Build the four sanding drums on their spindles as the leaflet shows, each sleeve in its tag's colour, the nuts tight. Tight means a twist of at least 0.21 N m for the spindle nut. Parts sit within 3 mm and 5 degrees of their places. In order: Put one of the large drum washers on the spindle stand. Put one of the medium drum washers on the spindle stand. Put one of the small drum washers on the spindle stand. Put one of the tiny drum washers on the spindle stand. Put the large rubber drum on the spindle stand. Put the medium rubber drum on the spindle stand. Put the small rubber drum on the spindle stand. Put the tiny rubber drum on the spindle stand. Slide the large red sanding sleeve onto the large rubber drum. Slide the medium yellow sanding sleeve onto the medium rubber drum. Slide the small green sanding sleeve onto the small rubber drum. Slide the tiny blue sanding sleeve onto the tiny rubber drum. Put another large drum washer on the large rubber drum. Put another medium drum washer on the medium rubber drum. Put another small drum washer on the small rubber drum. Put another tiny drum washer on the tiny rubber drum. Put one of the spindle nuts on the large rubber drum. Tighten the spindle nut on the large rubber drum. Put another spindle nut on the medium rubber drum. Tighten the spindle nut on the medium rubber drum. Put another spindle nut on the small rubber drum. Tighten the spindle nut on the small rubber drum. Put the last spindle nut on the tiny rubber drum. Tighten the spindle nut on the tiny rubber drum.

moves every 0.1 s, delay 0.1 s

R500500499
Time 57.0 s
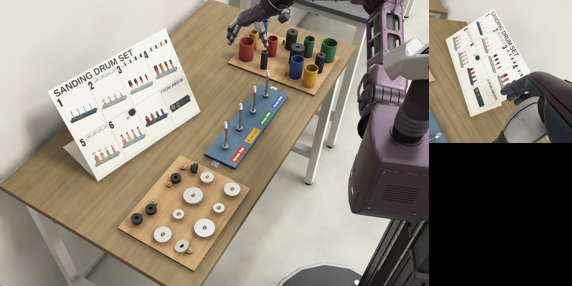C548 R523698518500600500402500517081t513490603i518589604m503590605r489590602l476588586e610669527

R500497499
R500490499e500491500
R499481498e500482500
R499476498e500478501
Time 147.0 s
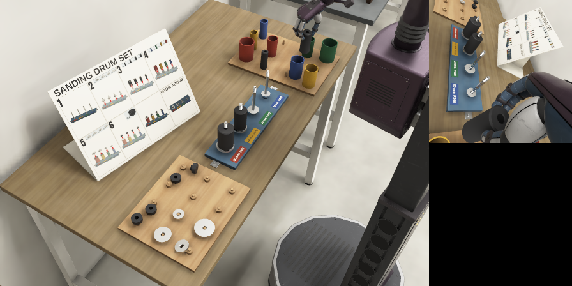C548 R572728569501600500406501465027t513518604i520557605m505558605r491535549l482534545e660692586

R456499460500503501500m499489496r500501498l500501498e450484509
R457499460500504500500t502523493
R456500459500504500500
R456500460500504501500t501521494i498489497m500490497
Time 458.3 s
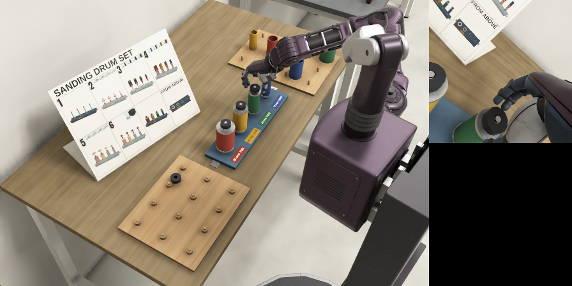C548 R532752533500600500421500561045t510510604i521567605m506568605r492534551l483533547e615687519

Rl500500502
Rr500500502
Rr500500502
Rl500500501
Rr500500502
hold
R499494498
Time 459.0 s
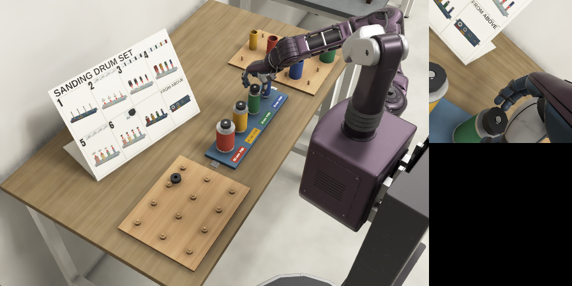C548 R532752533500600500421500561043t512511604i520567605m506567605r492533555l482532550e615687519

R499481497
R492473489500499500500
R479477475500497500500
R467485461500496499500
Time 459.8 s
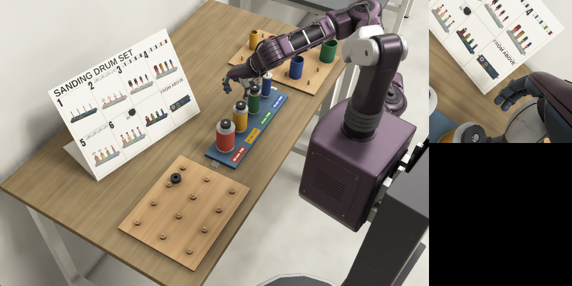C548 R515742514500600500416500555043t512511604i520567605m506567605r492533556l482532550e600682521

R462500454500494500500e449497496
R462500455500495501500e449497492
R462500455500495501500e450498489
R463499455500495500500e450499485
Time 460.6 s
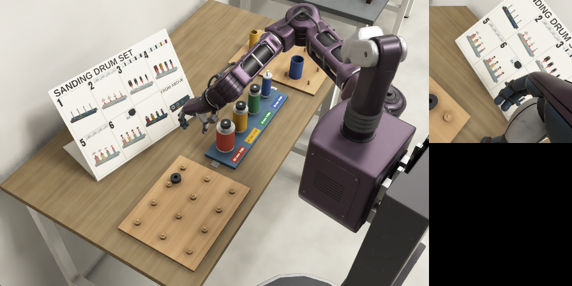C548 R484742478501600500409501541043t512511604i520567605m506567605r492533556l482532550e558680512

R470527463
R477538472500498500500
R485547481
R492547489
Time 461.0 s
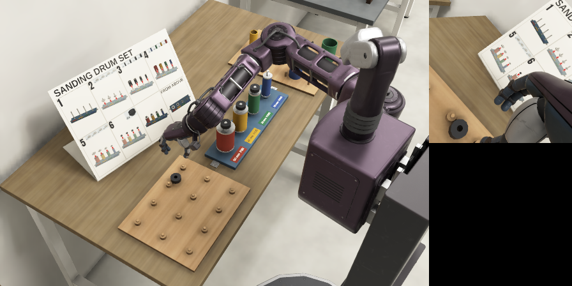C548 R472754464501600500407501536043t512511604i520567605m506567605r492533556l482532550e542687502

R497538495e494526492
R500525498e498515496
R500511499
hold
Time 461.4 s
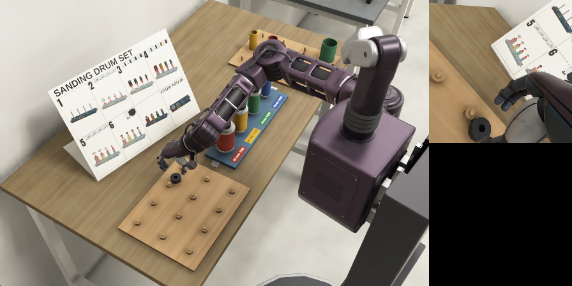C548 R471767463501600500407501536043t512511604i520567605m506567605r492533556l482532550e538698498

R500500500
hold
hold
hold
R501508500
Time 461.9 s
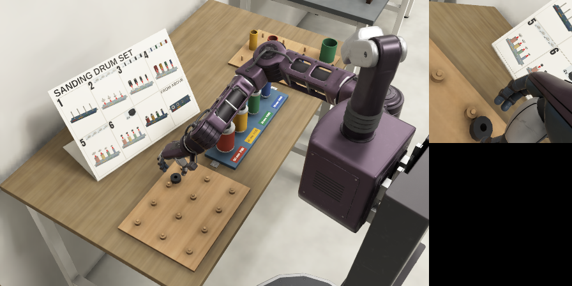C548 R471768463500600500407500536043t512511604i520567605m506567605r492533556l482532550e538698498

R502517500
R502522500
R501519499
R501512499
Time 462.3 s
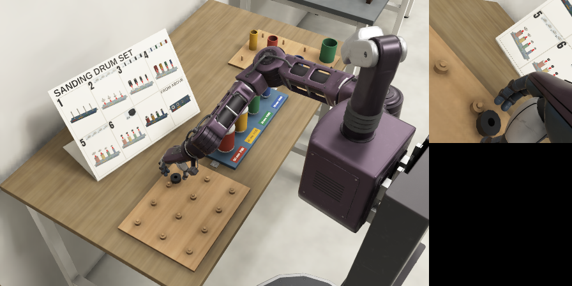C548 R471775463501600500407501536043t512511604i520567605m506567605r492533556l482532550e539702497

hold
hold
hold
R500500499t500510500i500490500m500495500
R500500498
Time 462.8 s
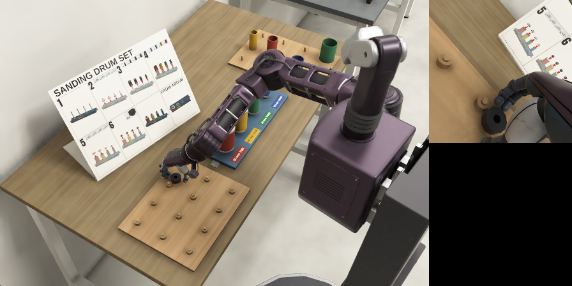C548 R471777463500600500407500536043t512512604i520567605m506567605r492533556l482532550e539705497

Rt500505500i500495500m500495500
Rt500503500i500497500m500495500
Rt501499500i500499500m500499500
R500500499t501507499i499495499m500497499r500500499
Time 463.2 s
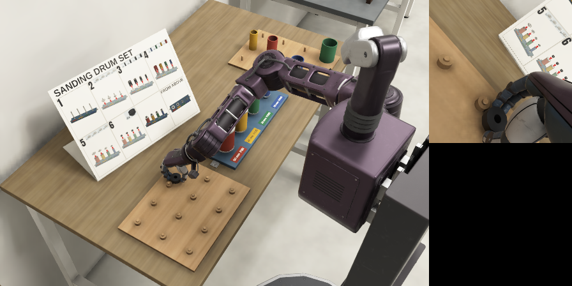C548 R471777463500600500407500536029t512519604i520560605m506560605r492533556l482532550e539705497

Rt501510498i499494499m499497498r500500497l501500498
hold
Rt501511498i499493499m500496499
Rt501513497i499491498m500495499r500500498l501500498
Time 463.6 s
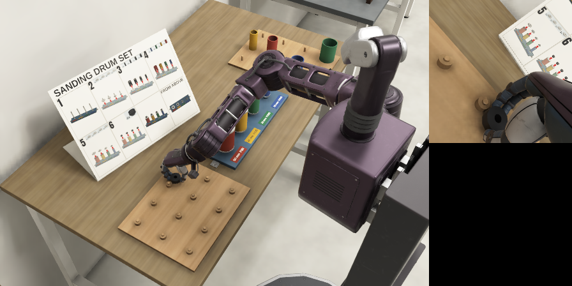C548 R471777463500600500407500536026t512520604i520559606m505559604r492533553l483532548e539705497

Rt501515496i499490497m500494498r500500498
Rm500494498r500500498l500500498
Rt501516496i499490497m500493498r500500498l500500498
Rt502516496i499490498r500500498
R500495499
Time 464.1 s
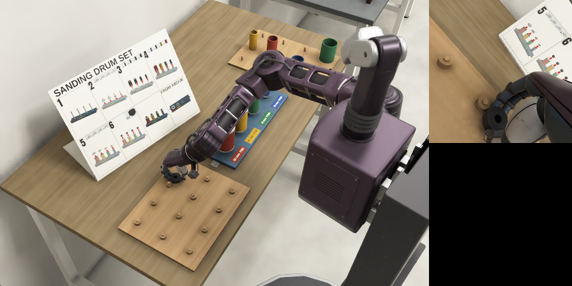C548 R471777463500600500407500536025t512521604i520558605m505558604r492533551l483533546e539705497

R500487499r500501498l500501499
R501473499e500479505
R501458500e502468508
R504447504e506461511
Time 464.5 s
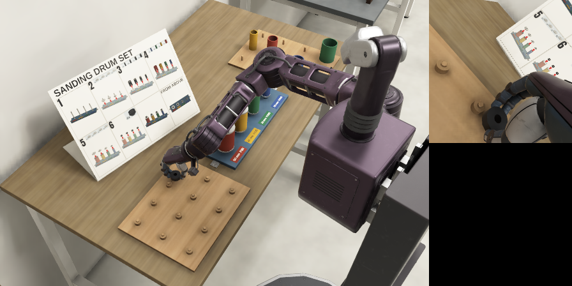C548 R471772463500600500407500536025t512521604i521558606m505558605r492534549l482533544e539701498

R508443508t502517495r500501499l500501499
R513447514500498500500t503518495i498490497
R518455521500496500500i498489497
R522468526500491500500r499501499l500501499e534475523
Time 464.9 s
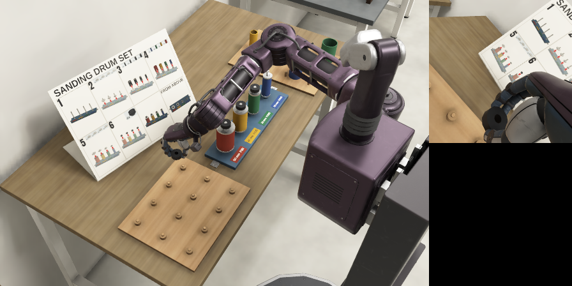C548 R474751466500600500407500536025t512521604i521558606m505558605r492535548l482534543e544686503

R524479529500485500500
R527489533500482500500t502515496i498491498m500495499
R532497540500482499500t502513497i499492498m500496499r500501499
R536498545500482499500t502515497i499491498m500495499
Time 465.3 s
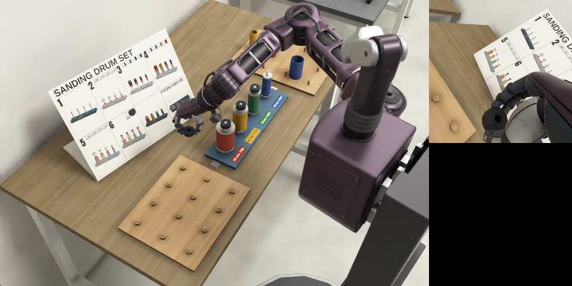C548 R484741478500600500402500518025t512521604i520558606m505558605r491535547l482535543e560679513

R538499546500483500500t502516496i499490497m500494498e558496516
R538500545500483500500e555496511
R537500545500483500500t502514496i498491497m500495498
R536499546501483500500t502512497i498492498m500496499
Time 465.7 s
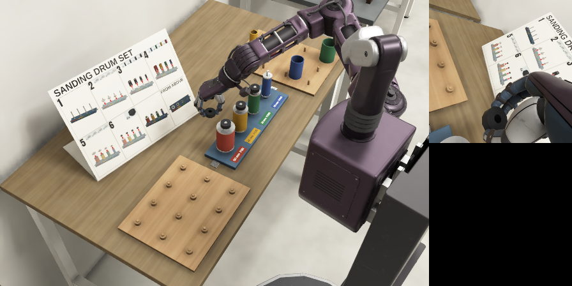C548 R499741497500600500400500494025t512521604i521558605m505558605r491536547l482535542e583678520

R537500546501483499500t501511497
R537500545500482499500t502514496i499491498m500495499
R537499545500482500500t502516495i499490497m500494498
R537499545500482500500t502518495i499489497m500493498
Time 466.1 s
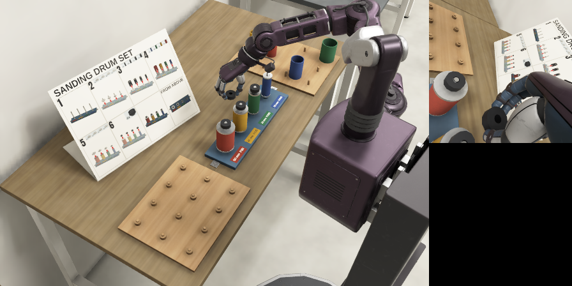C548 R512741514500600500403500474025t512520604i520558605m505558605r491536547l482535542e600683521

R537500545501483500500
R536500545501482499500t502519494i498488497m500492497e505506499
R536500545501482499500e496503501
R532500540500483499500t502518495i498489497m500493498e490502501
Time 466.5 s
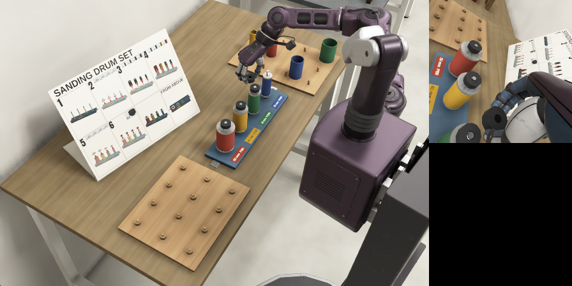C548 R529741535499600500414499449025t512521604i521558605m505558605r491536547l482535542e607688521

R527501533501484500500
R520504525501487499500t502517495m500494498
R515509519t502515496i498490497
R510509512t502514497i498491498m500495499
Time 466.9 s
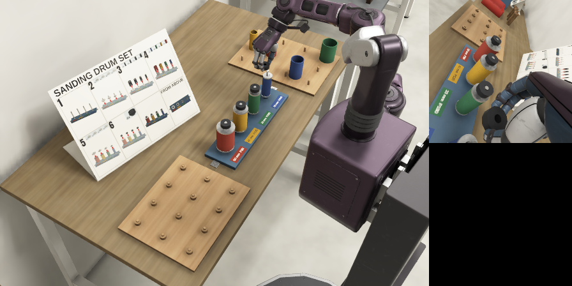C548 R541742549499600499427499432025t512521604i520558605m506558605r491536547l482535542e602689521

Rt501511498i499492498m500497499
R501501500t501509498i499494498m500498499e498496501
Rt501508498e499496500
Ri499494499
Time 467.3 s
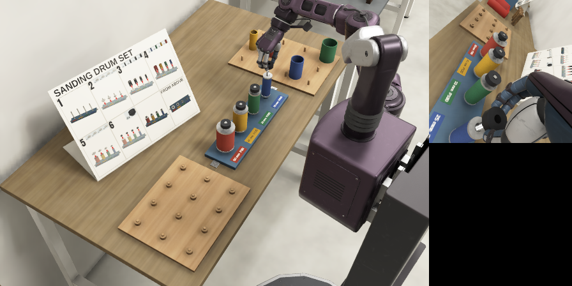C548 R544744553500600500428500431025t512520604i520558605m506558605r491536547l482535542e600690521

Rt501511498i499493499m500497499r500500501
Rt502517496i498490498m500494499
R500503498501500501500m500494498
R501507497502500502500i498489497
